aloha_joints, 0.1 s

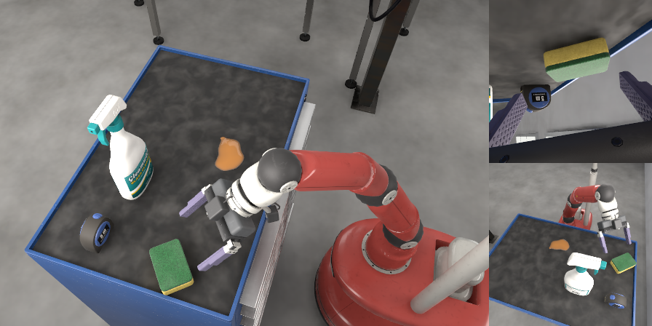R joints -25 24 27 34 -16 75 3, 550 377 1039, 58 48 -66, -63 77 0, 110. Torso joints 195. Camera 362 660 1787, 17 -53 -83, -95 -31 0
[-0.437, 0.418, 0.475, 0.586, -0.271, 1.316, 0.056, 1.00, 0.195]

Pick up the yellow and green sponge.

[-0.474, 0.461, 0.469, 0.519, -0.294, 1.320, 0.046, 1.00, 0.195]
